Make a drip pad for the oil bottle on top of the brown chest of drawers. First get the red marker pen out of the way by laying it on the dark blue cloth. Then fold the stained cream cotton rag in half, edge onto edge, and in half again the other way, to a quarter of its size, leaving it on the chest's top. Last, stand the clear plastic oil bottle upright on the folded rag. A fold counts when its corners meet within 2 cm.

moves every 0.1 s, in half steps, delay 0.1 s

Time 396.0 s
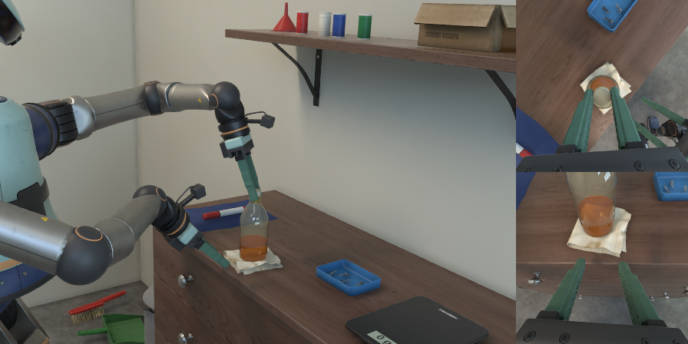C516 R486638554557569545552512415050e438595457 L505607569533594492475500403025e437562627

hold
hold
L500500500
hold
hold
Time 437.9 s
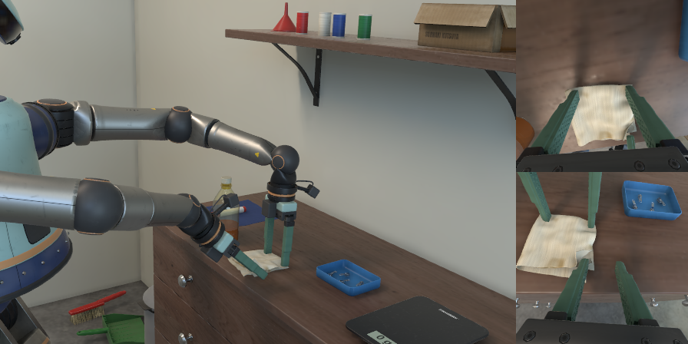C516 R506641546564570532550494413040e442576463 L517645570496600498546500411069e456573604

R469496501503502502500 L499452493503498499500
R473500524505504503500 L497444485
R475504536503504502500e497502533 L494462469498496499500
R477506540503504502500 L492480449497494498500
R479506537505504503500 L488490440497494498500
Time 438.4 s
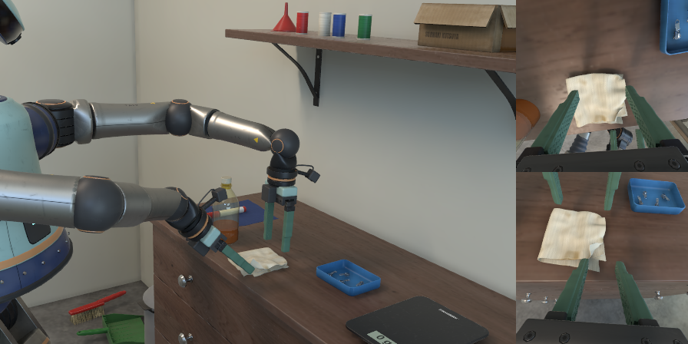C516 R499640549564570532548497412040e442576464 L517634566497600498548500412069e456569604

R482504531505504503500 L489494439497494498500
R491502520 L489498439497494498500
R496502507 L489498439497494498500
L488502440497494498500
L489508443497494498500
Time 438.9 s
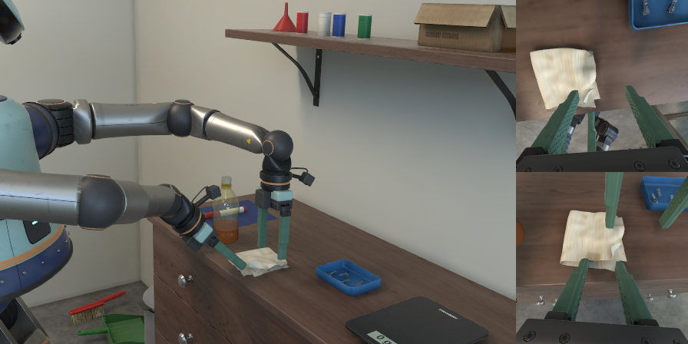C516 R496641556564570532546500411040e441578470 L513633549500600495553496415069e459569599

L493526464497496498500
L495540484498498499500
L498530496
hold
hold
